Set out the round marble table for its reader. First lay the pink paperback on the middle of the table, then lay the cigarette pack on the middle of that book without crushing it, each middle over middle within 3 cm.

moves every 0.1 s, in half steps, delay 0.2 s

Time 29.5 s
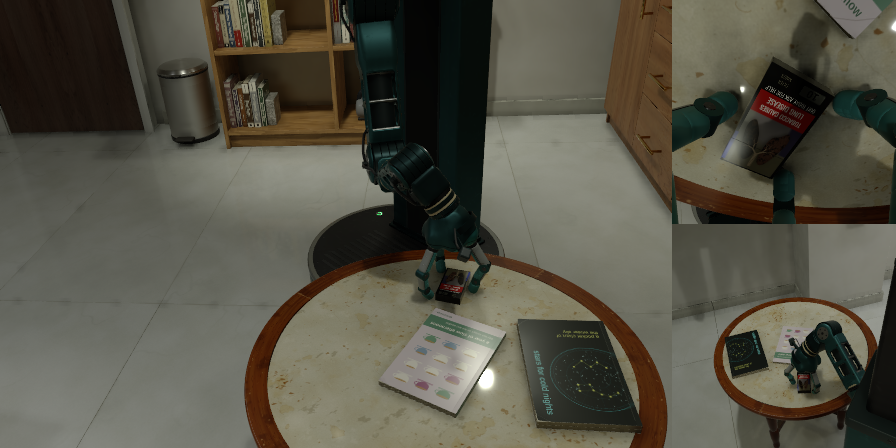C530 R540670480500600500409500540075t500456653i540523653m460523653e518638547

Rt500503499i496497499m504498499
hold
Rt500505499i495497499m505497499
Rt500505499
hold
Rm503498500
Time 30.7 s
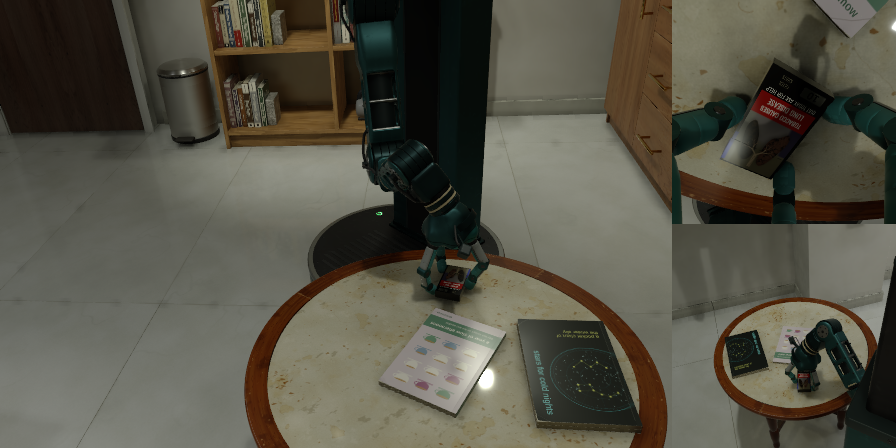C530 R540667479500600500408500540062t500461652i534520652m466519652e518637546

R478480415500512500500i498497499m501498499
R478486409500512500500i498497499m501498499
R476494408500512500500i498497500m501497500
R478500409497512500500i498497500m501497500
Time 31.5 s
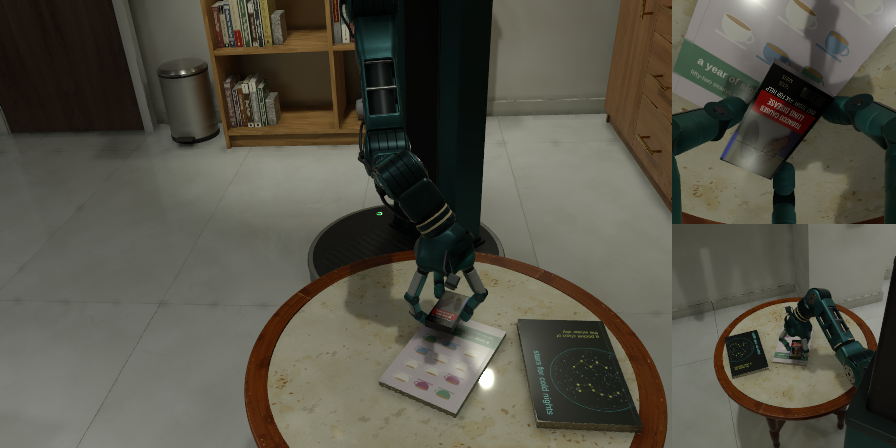C530 R533660450500600501415500552062t500461652i534520652m466519652e516620520

R490524460i498497499m501497499
R494526476497504500500i498497499m501497499
R496524489i499497499m500497500
R500518494i499497499m500497500
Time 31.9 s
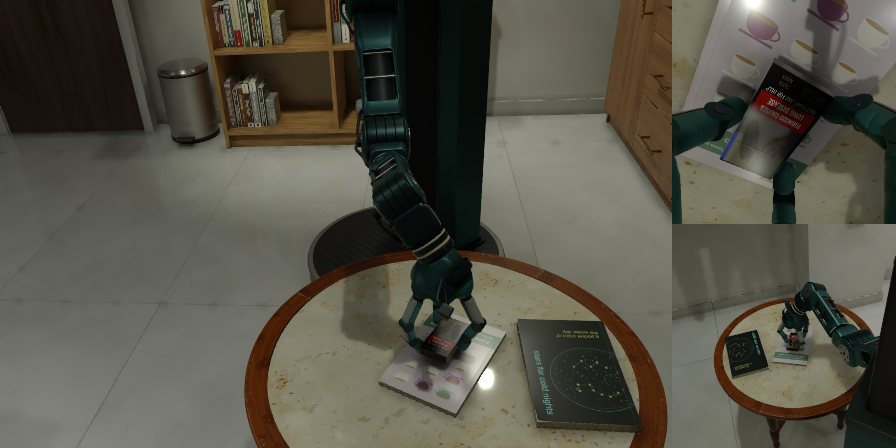C530 R529664436500600501418499558062t500461652i534520652m466519652e515609511

R500510497500500500500i498497500m500497500
Ri498497500m501497500
Ri498497500m501497500
Ri499497500m501497500
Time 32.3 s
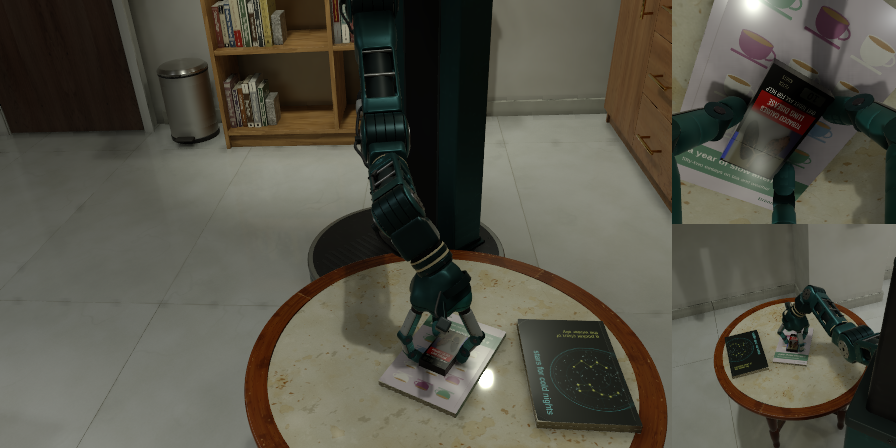C530 R529667434500600500419500559062t500461652i534520652m466520652e515608510

Ri499497500m501497500
R502502501t500502500i499498500m500499500
R502500501t500500499i499500500
R502498501t500499500i501500500m499501500
R500496500t500499500i502501500m498501500
R500490500t500498500i503501500m497502500
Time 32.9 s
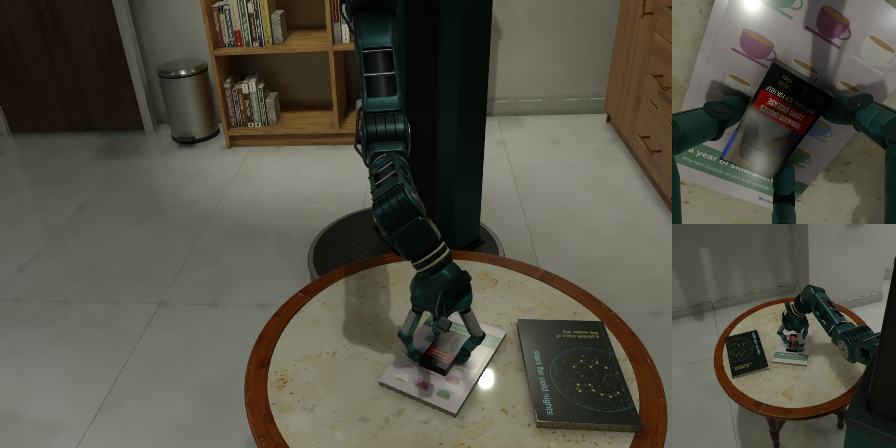C530 R529667434500600500419500559063t500460653i534520652m466519652e515608510

R500484500t500497500i503502500m497502500
R499474502t500492500i507504500m493504500
R499462504t500487500i512507500m488507500
R498444511t500484500i515509500m485509500
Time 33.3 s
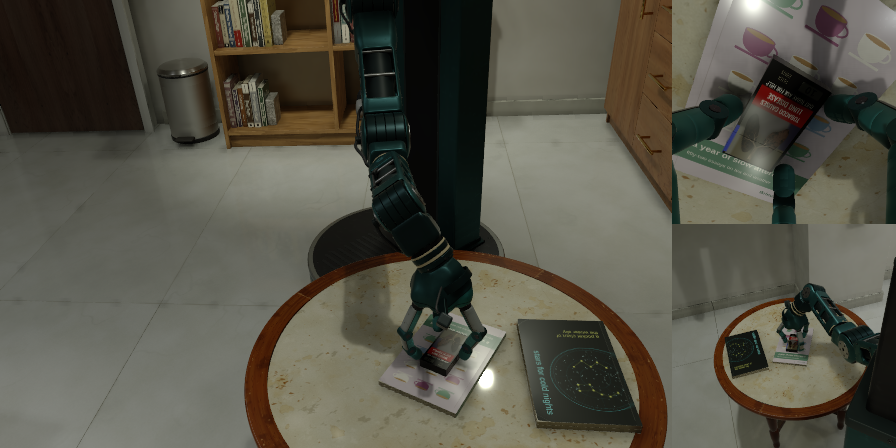C530 R529665434500600500419500558069t500457652i537521652m463521652e515608510

R496430526t500482500i516510500m483510500
R494424540t500482500i516510500m483510500
R494430553t500485500i516510500m484509500
R496444557t500485500i514508500m486508500
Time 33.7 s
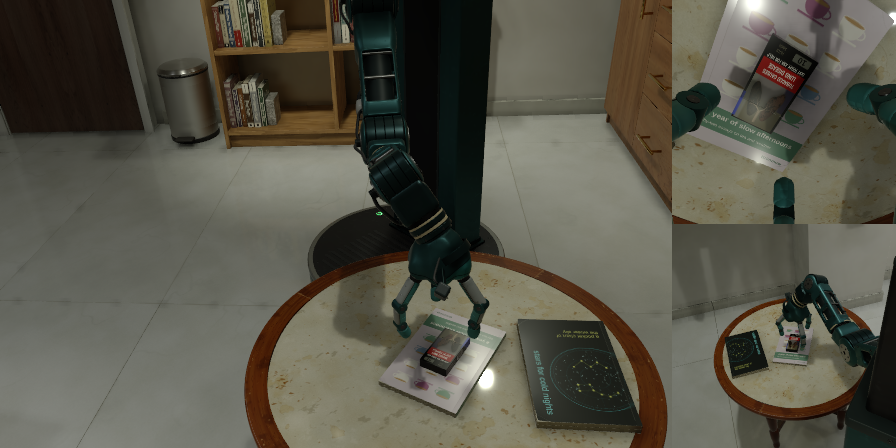C530 R528652438500600500419500559107t500437653i553531653m447531653e514610512

R497460553t500491500
R496474541t500493500
R496484529t500498500
R500492516
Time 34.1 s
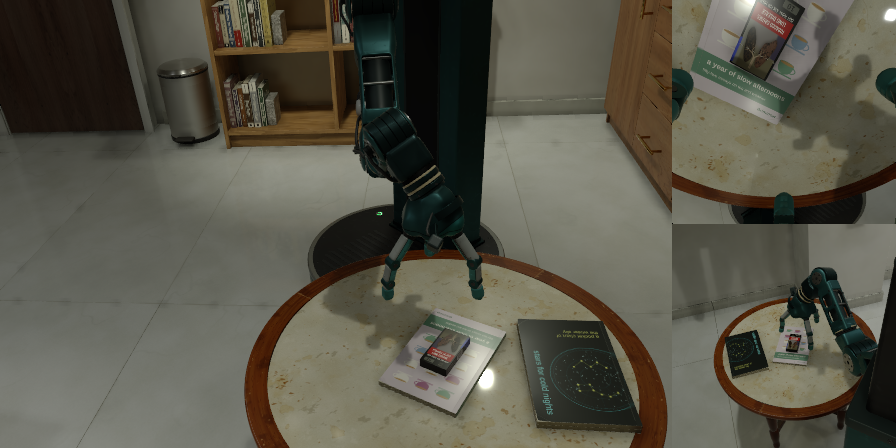C530 R528642448500600499419500559142t500421653i569540653m431540653e514616517

R500498506
hold
hold
hold
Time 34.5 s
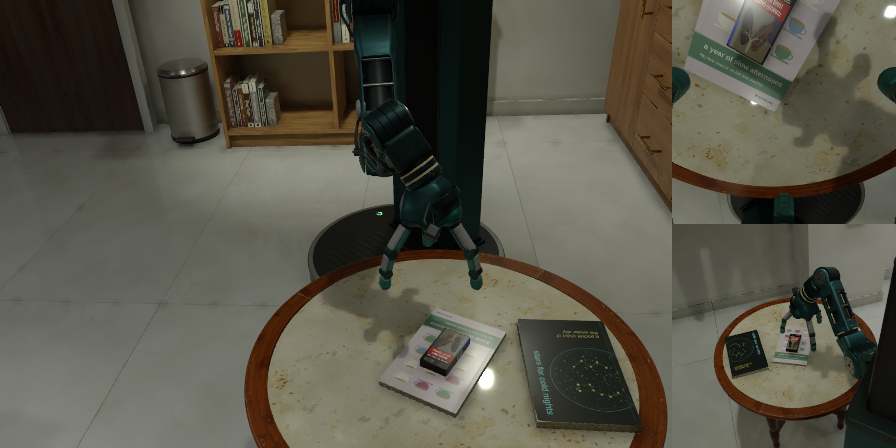C530 R527640452500600500419500559145t500419653i570540653m430541653e514617518

hold
hold
hold
hold
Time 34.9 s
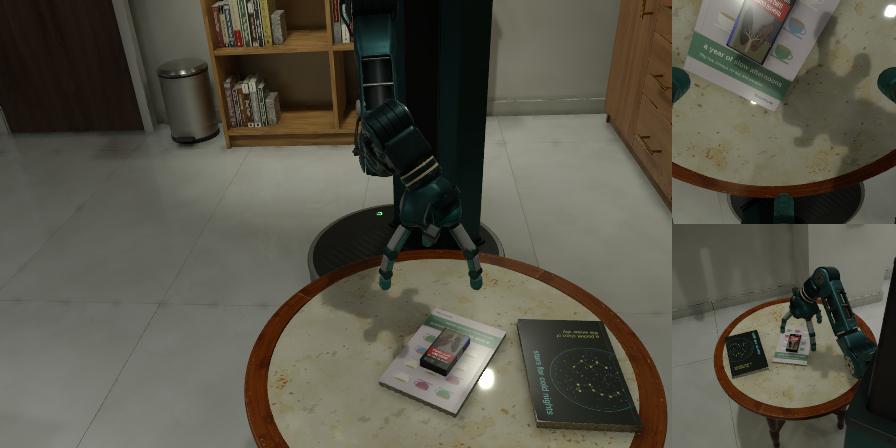C530 R527640452500600500419500559145t500419653i570540653m430541653e514617518

hold
hold
hold
hold
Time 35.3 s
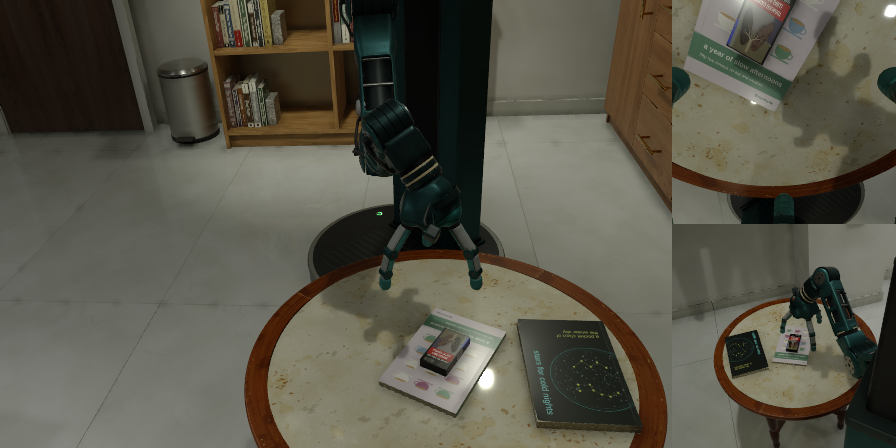C530 R527640452500600500419500559145t500419653i570540653m430541653e514617518

done
